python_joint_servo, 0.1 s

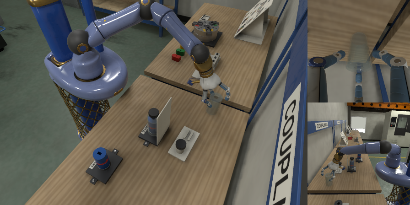R joints 112 -71 109 86 87 52 -103, 632 300 92, 42 17 -89, 8 97 22, 76, tips 0 -46 146, 40 23 146, -40 23 147. Torso joints 594. Base. Camera 843 -350 783, -45 48 -75, 74 68 -1
arm.servo_j([1.951, -1.232, 1.902, 1.501, 1.514, 0.907, -1.793])
arm.gripper.move(0.076)
arm.move_thumb(0.000, -0.046, 0.146)
arm.move_index(0.040, 0.023, 0.146)
arm.move_middle(-0.040, 0.023, 0.147)
torso.move(0.594)
base.move(0.000, 0.000, 0.000)

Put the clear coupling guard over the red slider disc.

arm.servo_j([1.954, -1.242, 1.915, 1.504, 1.532, 0.893, -1.806])
arm.gripper.move(0.068)
arm.move_thumb(0.000, -0.041, 0.146)
arm.move_index(0.036, 0.020, 0.147)
arm.move_middle(-0.036, 0.021, 0.147)
